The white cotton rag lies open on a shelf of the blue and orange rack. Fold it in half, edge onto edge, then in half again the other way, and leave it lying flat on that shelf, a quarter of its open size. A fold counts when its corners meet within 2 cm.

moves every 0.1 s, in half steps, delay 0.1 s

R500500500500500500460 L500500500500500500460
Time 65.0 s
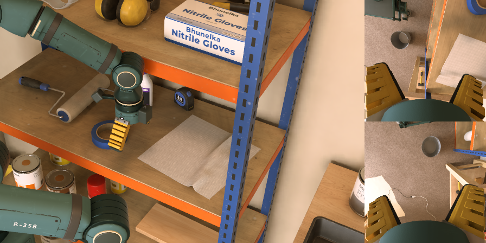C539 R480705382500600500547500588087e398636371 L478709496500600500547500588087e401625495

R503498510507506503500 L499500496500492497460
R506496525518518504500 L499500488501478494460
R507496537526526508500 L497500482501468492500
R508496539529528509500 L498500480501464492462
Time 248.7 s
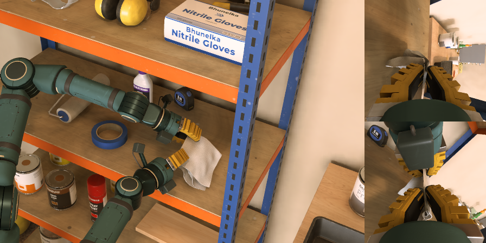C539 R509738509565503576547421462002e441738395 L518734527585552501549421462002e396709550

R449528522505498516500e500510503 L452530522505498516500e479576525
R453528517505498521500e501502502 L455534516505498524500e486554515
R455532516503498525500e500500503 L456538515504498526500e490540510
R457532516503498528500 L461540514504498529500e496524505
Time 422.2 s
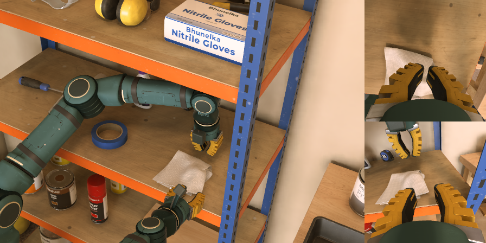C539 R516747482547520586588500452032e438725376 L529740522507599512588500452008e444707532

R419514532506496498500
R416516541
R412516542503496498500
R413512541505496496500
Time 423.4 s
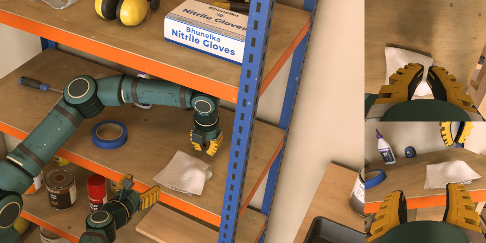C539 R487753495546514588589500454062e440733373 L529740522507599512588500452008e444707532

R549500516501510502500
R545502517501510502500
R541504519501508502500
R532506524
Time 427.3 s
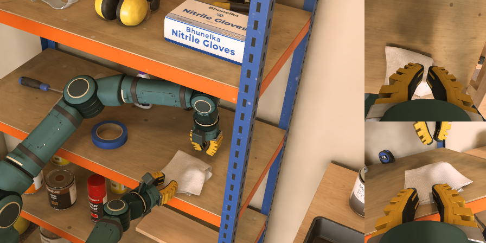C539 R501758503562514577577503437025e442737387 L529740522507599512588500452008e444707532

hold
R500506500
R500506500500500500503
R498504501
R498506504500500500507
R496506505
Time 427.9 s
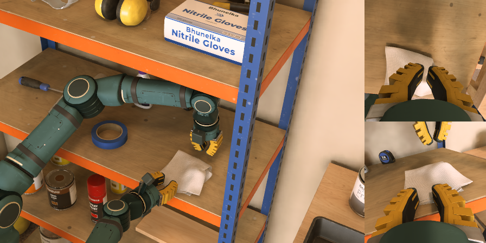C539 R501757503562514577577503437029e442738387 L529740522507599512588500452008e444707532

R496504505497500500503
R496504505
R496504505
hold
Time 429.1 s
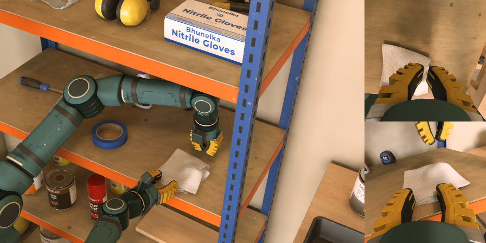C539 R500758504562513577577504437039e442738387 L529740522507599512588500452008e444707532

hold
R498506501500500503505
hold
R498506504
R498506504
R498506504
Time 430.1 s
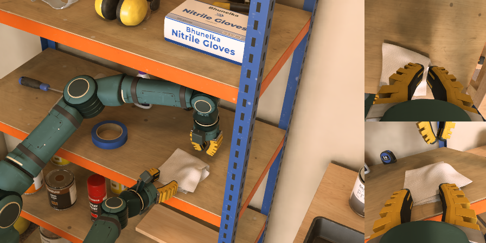C539 R499758505562514577577504437046e442738388 L529740522507599512588500452008e444707532

hold
hold
R500506500500498503496
hold
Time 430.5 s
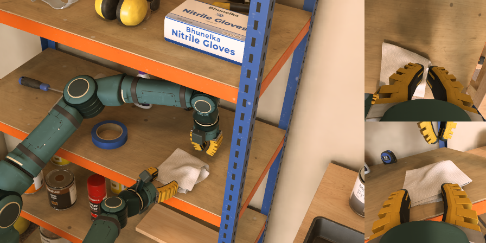C539 R499758505562514577577504437052e442738388 L529740522507599512588500452008e444707532

hold
hold
hold
hold
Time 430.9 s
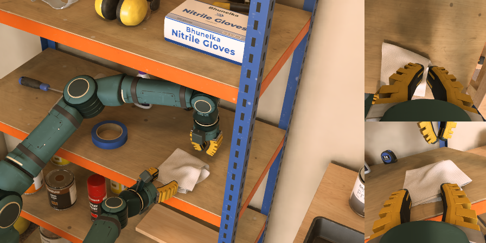C539 R499758505562514577578504437050e442738388 L529740522507599512588500452008e444707532

R500500500
R499494498
R494486492500496500500
R487480485499492498505
R473478473499486498500
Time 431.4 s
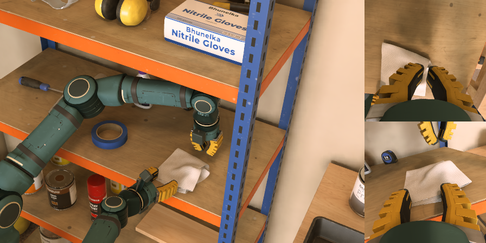C539 R499756504561514578578504438050e441736387 L529740522507599512588500452008e444707532

R460482462498480497511
R444488457499474496500
R438492459499474496500
R457496475498482497500
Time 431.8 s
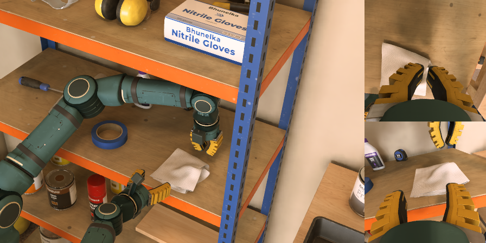C539 R491753497551514585586502448062e440734376 L529740522507599512588500452008e444707532

hold
hold
R500502500
hold
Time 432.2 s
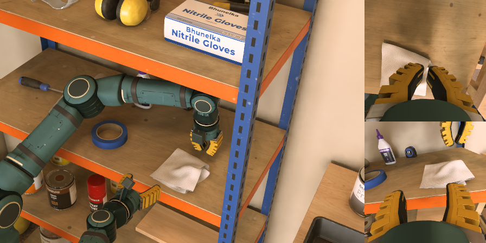C539 R485752494544514588589500455062e439733371 L529740522507599512588500452008e444707532

R501498502500500500494
R518494514501504502500 L498502501
R534490527501508502488 L497504502
R553490543502512503500 L495510504
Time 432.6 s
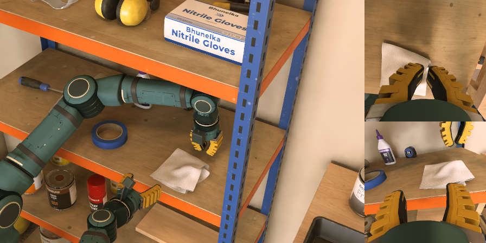C539 R487752496546514588589501454054e440732375 L529740522507599512588500452008e443707532

R570492548502514503500 L495514506
R568502547502512503500 L494518505
R557512538501510502500 L494520505
R536522523 L492522503
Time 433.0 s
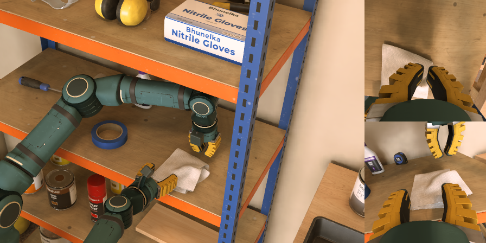C539 R500751505552514584585503447052e441734389 L527743523507599512588500452008e442708534

R519528513500504500500 L491526501
R508528504 L492528499
R501520502 L493528497
R500516500 L496528498
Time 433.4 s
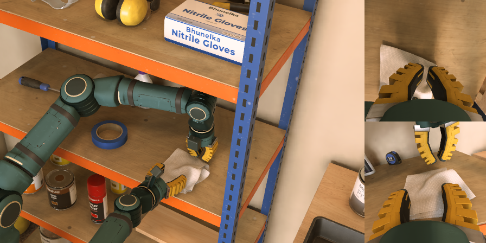C539 R504756508554514583583504445052e442738391 L526748523507599512588500452008e440709536

R498514501 L498528497e500516510
L498526497
L498526497
R500510500 L499524498
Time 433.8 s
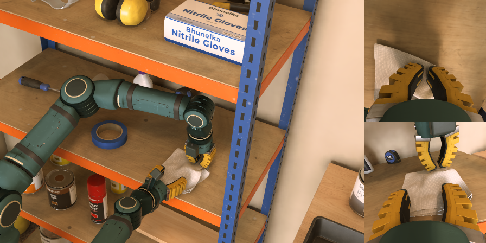C539 R504757508555513583583503445052e442740391 L525753523507599512588500452008e440711537

L502520499
hold
hold
L500502500
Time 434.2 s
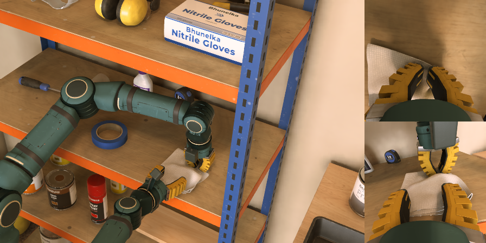C539 R504757508555513583583502445052e442740391 L525757523507599512588500452008e440712538

hold
L501502502
L504502505
L506502508500500503500
L508502511
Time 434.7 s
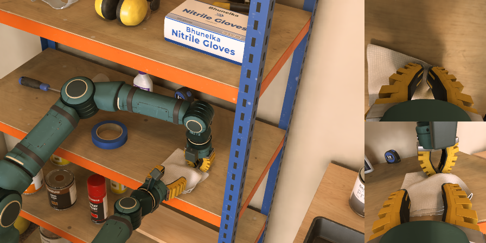C539 R504757508555513583583502445052e442740391 L525757523507599512588500452008e440712538

L511502515
L510504517
L509504516
L509502513
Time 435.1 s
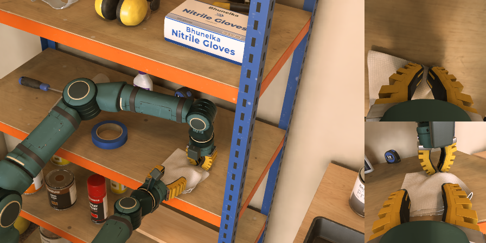C539 R504757508555513583583502445052e442740391 L527757526506599512588501452008e442713537

L508500511
hold
hold
hold
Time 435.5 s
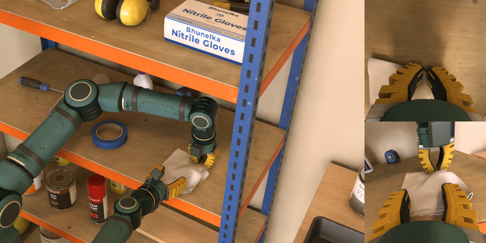C539 R504757508555513583583502445052e442740391 L528757528506599512588501452008e442714537

R500502500 L501494502
R500492500 L502484503500500497500
R495480496500498503500 L504472505e500494497
R488472487500496500503 L504464505
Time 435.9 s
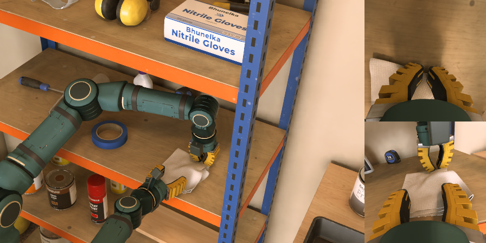C539 R504756508554514583583503445052e442739391 L528755528507599512588500452008e442713537

R472474471500492500500 L503456498
R458482459500488500508 L503454490
R509506509500502500500 L498512501
R530512528
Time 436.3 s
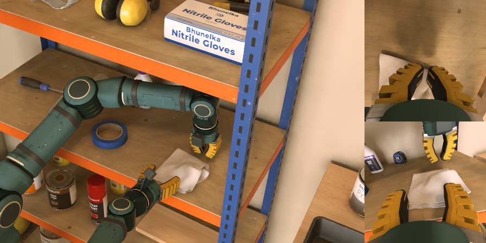C539 R500751503551513585585503448062e441735385 L528748527508599513588499452008e442710535

L501528512
R502498496
L497494492
R493500500 L500498500
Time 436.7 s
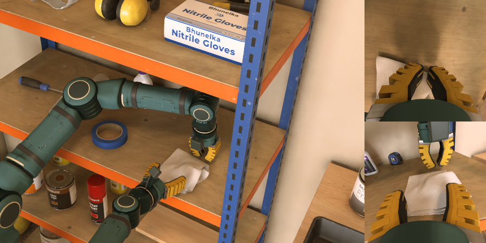C539 R503752505553513584584503446062e441736389 L528751528507599513588500452008e442711536

R471498481499496498500 L503482493e502498496
R449488458499490498500 L499460481
R436484450498488497500 L498452477
R439488457498488497500 L498460480
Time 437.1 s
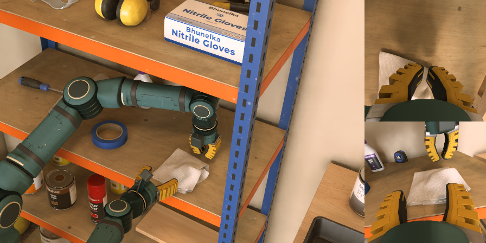C539 R494751499549514586587501450062e440733379 L528745526507599512588499452008e442709534

R443496465499490498500 L496472478
R454500474 L495484476
R475502489500496500500 L497496485
hold
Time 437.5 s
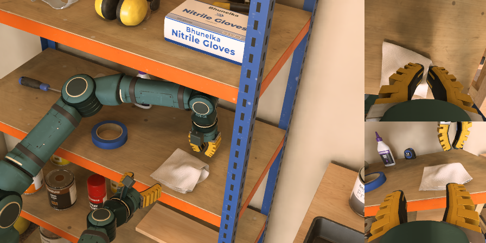C539 R485750494545514588589500454062e439733371 L528741522507599512588500452008e442706533

hold
hold
R515502511499496498490
R533504525499490496481
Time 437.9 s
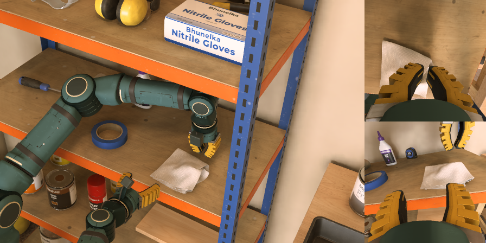C539 R486751494544514589590500456062e439733371 L527741522507599512588500452008e442706533

R551508537499486496500 L501500502
R559510541499484496477
R557514538498486497500
R546518533498488497500
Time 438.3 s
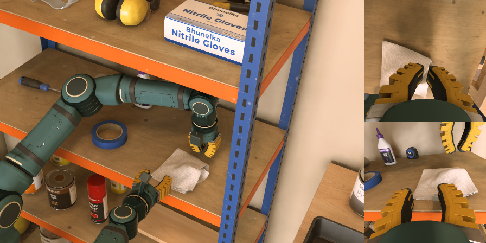C539 R497753502535514593594497466041e441736382 L528741522507599512588500452008e442706532

R529518523
R517518513
R507510503
hold
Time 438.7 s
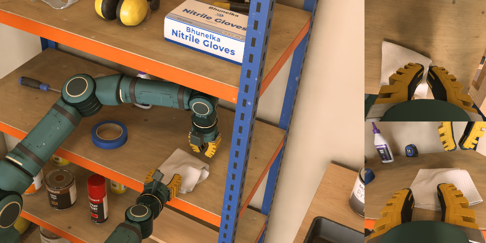C539 R501756505532514594595496468041e442740388 L528741522507599512588500452008e442706532

R500500500
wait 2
R501502502
R502506503
R501508504
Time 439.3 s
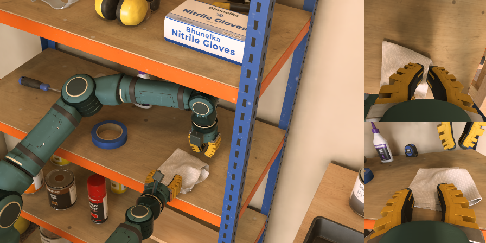C539 R501757506532514594595496468041e442740388 L528741522507599512588500452008e442706532

R501508502
hold
hold
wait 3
R501506502499500498504
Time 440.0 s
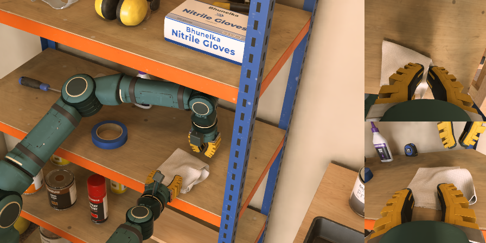C539 R501757506532514594595496468041e442741389 L528741522507599512588500452008e442706532

hold
R503506500
R506506501
R506506501
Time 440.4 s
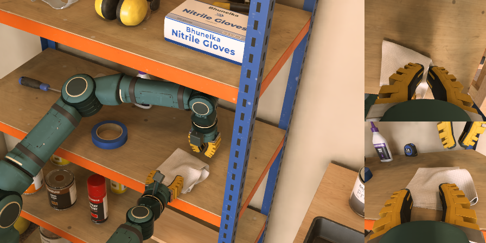C539 R502757506532513594595495468046e442741389 L528741522507599512588500452008e442706532

R506506501
hold
R503506500
R503506500500500500505
hold
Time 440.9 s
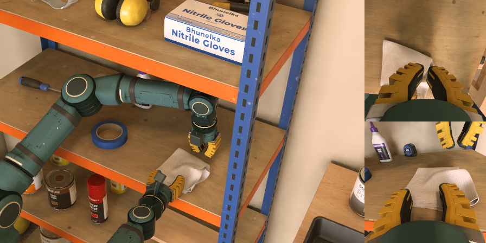C539 R503757506532513594595495468046e442741389 L527741522507599512588500452008e442706532

hold
hold
hold
R498504501499500498495
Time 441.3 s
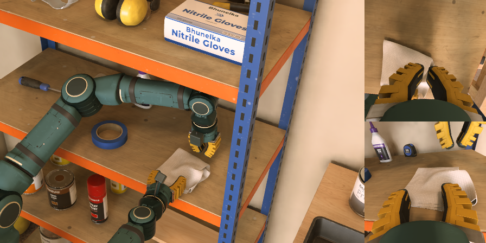C539 R503757506532513594595495468052e442742389 L528741522507599512588500452008e442706532

hold
hold
R498498501
R500490500498498501490
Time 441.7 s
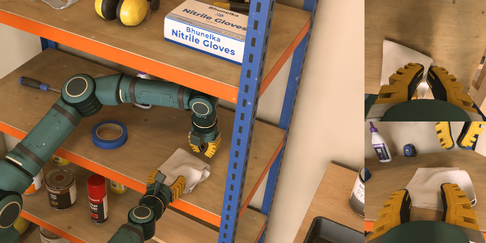C539 R503757506532513594595495468050e442741389 L528741522507599512588500452008e442706532

R497486500497494500500
R493486497499490498500
R490494497499490498500
R493502500499492498500
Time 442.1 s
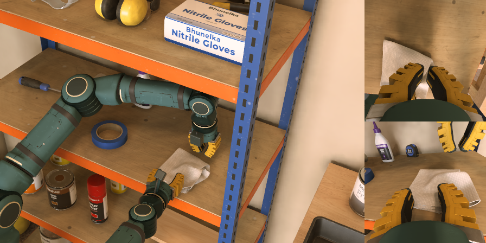C539 R502755506528514595596494473042e442739389 L528741522507599512588500452008e442706532

R503500500500502500500
hold
hold
hold
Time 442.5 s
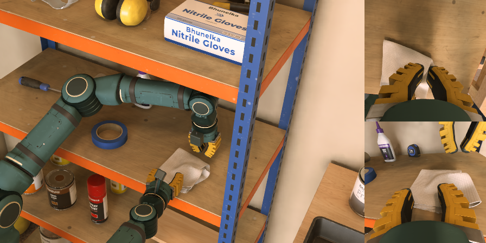C539 R502755506528514595596494472042e442739389 L528741522507599512588500452008e442706532

hold
R496504501500496500500
R491508501502494499500
R493512500
R496512501
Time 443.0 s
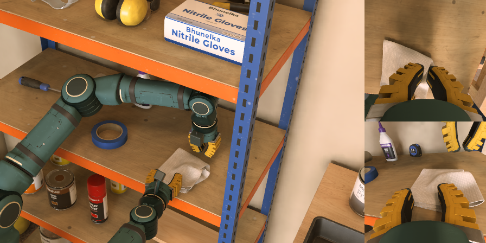C539 R501756506526513596597494475042e442741389 L528741522507599512588500452008e442706532

R500508500
hold
hold
hold
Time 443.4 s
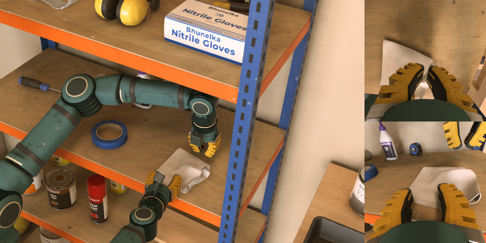C539 R501757506526513596597494475042e442742389 L528741522507599512588500452008e442706532

hold
R500498500499502506500
R501496502500506507500
R500498503501508504500
R500502503500506500500
R500504503498504497500
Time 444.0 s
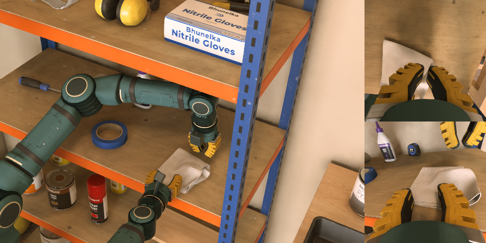C539 R501757506528514595596497472042e442740389 L528741522507599512588500452008e442706532

R500500500500498500500
R499498498501498502500
hold
hold
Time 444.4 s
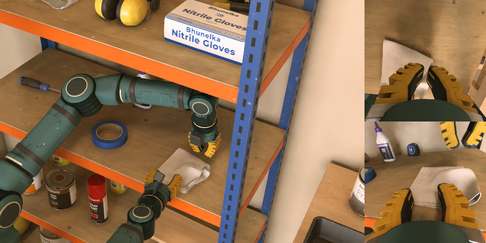C539 R501757506529514595596497471042e442740389 L528741522507599512588500452008e442706532

hold
R501504502499500498500
R501508502498502494500
hold
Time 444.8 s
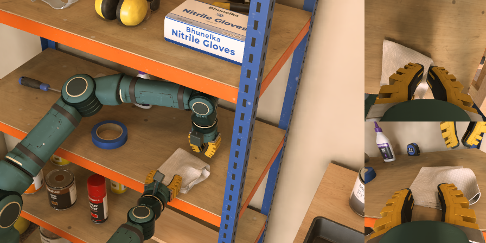C539 R501757506530514594595495471042e442741389 L528741522507599512588500452008e442706532

hold
hold
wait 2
R503504500499500498504
hold
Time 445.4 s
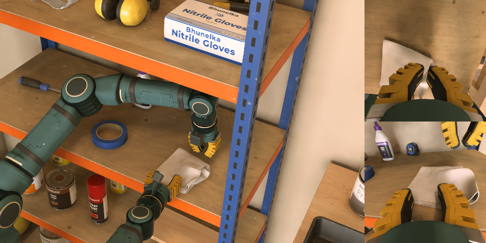C539 R501757506530514594595494470042e442741389 L528741522507599512588500452008e442706532

R504504499
R506504501
R506504501
R506504501
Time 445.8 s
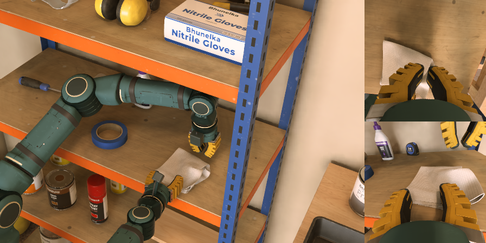C539 R501757506530514594595493470048e442741389 L528741522507599512588500452008e442706532

R504504499500500503500
R503504500
R503504500500500500504
hold
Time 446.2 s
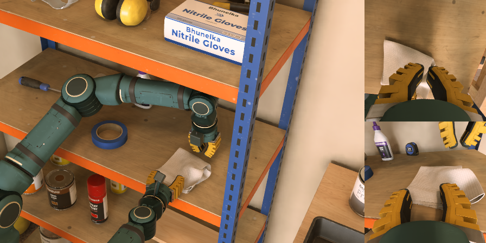C539 R502758506530514594595494471048e442741390 L528741522507599512588500452008e442706532

hold
hold
R498504501498500501495
hold
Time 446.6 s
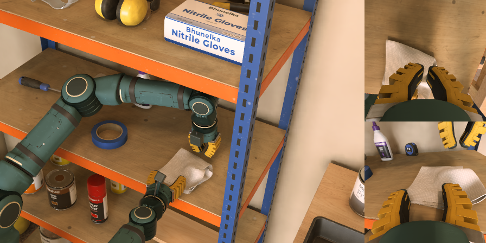C539 R503758506530514594595493470053e442741390 L528741522507599512588500452008e442706532

hold
R497496500500500500500
R499488498
R493480490501504502500
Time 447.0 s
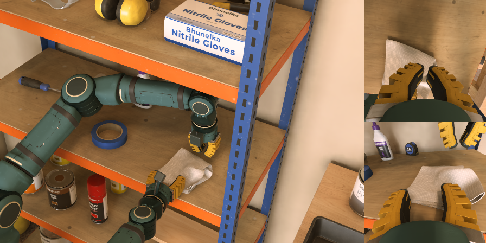C539 R502757506530514594595493470051e442740389 L528741522507599512588500452008e442706532

R483476480502508503505
R465478466502512506500
R450482455502516506510
R438490451502518506500
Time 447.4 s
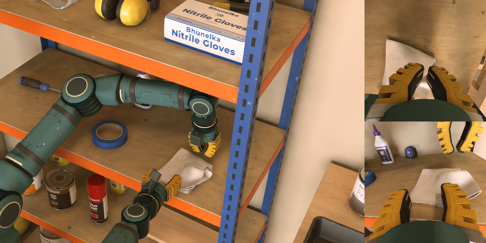C539 R497753501536514592593497464051e441735379 L528741522507599512588500452008e442706532

R437496454502516506500
R457498472502510503500
R483500490
hold
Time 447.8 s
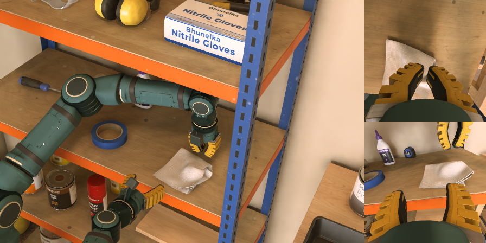C539 R487752493544514589589500455062e439735371 L528741522507599512588500452008e442706533

hold
hold
R500500500
hold
hold
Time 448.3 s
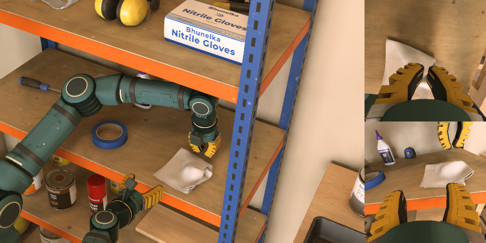C539 R487752494544514589589500455062e439735370 L528741522507599512588500452008e442706532

R509500519500510500478 L493500490
R519500540501520502460 L485502479
R530502565500528503460 L477506468
R536504570498532501460e506492597 L472508458
